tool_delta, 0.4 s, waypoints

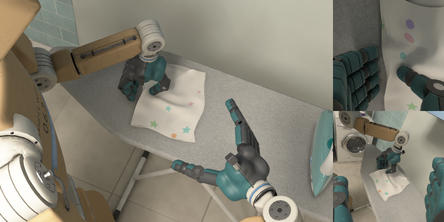R 157 1035 533, -48 34 81, 74 -34 58, 156, tips 0 -96 181, 43 93 184, 14 93 184, -14 93 184, -43 93 184. L -5 1332 881, -5 100 1, 97 5 -22, 35, tips 0 30 179, 43 -31 183, 14 -31 183, -14 -31 183, -43 -31 183. Camera 2240, 4 86 51, 100 -5 0

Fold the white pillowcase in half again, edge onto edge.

R500500500500500500500t500500500i500500500m500500500r500500500l500500500 L501505503503500500489t500495501i500507500m500507500r500507500l500507500
